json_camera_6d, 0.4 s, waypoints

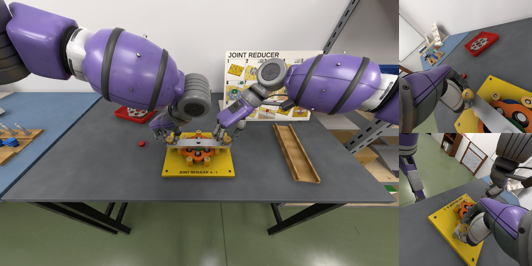R 96 21 454, 1 71 71, -96 20 -19, 21, tips 16 29 124, 24 65 125, 6 66 125, -10 42 56. L -101 24 453, 0 72 70, 92 28 -28, 20, tips 16 -30 124, 23 -68 125, 5 -63 125, -10 -42 57. Base. Head 0 45. Camera 418, 0 -71 -71
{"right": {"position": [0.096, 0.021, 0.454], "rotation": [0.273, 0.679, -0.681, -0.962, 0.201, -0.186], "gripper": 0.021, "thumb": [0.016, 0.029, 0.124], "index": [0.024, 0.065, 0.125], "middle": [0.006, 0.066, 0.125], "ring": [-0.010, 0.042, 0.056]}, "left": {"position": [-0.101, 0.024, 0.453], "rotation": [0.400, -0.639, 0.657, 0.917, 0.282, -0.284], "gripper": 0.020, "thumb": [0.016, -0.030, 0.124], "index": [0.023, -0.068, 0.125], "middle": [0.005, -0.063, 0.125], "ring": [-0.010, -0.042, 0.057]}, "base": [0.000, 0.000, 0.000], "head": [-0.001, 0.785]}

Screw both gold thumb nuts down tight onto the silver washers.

{"right": {"position": [0.096, 0.021, 0.455], "rotation": [-0.438, 0.634, -0.637, -0.899, -0.308, 0.311], "gripper": 0.005, "thumb": [0.020, 0.066, 0.106], "index": [0.021, 0.048, 0.119], "middle": [0.005, 0.047, 0.116], "ring": [-0.010, 0.042, 0.056]}, "left": {"position": [-0.099, 0.021, 0.455], "rotation": [0.914, -0.287, 0.288, 0.406, 0.642, -0.651], "gripper": 0.005, "thumb": [0.021, -0.060, 0.112], "index": [0.021, -0.049, 0.119], "middle": [0.005, -0.050, 0.119], "ring": [-0.010, -0.042, 0.056]}, "base": [0.000, 0.000, 0.000], "head": [0.001, 0.784]}
